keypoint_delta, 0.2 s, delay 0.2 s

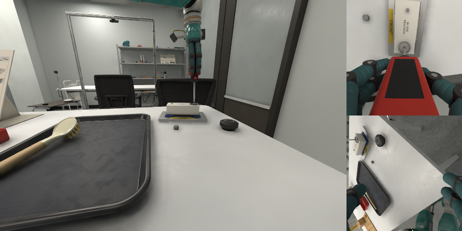R 369 -43 129, -47 77 44, 56 64 -52, 109, tips 0 -64 145, 12 63 146, -12 62 147. L 81 -24 515, 8 100 -2, 5 2 100, 35, tips 0 27 144, 12 -26 146, -12 -25 146. Base. Head 22 17. Camera 920, 0 29 96, 100 0 0

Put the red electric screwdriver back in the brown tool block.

R500500501503504498498498502t500500500i500500500m500499500 L501506501500501483501501513t500471488i500524492m500523492 B500500500 E500500
